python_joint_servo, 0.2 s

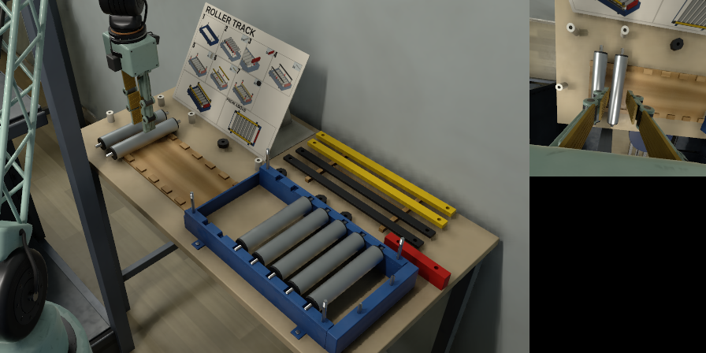R joints -40 36 107 -1 37 41, 594 467 90, 0 -2 -100, 0 -100 2, 43. Torso joints 55. Camera -42 -694 990, 52 55 -65, 73 -68 0
arm.servo_j([-0.696, 0.634, 1.872, -0.020, 0.649, 0.713])
arm.gripper.move(0.043)
torso.move(0.055)

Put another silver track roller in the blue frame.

arm.servo_j([-0.692, 0.637, 1.884, -0.001, 0.620, 0.694])
